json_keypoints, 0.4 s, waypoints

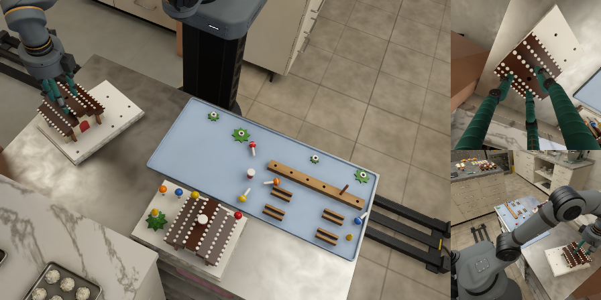R 613 -141 139, -1 0 -100, -96 29 1, 54. Base. Camera 1060 494 1008, -50 -16 -85, -42 90 8
{"arm": {"points": [614.0, -141.4, 259.5, 648.8, -151.8, 139.2, 577.4, -130.5, 139.7]}, "base": [0.0, 0.0, 0.000]}

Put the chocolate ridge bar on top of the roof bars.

{"arm": {"points": [613.9, -141.6, 259.8, 655.0, -153.7, 139.5, 571.0, -128.7, 140.2]}}
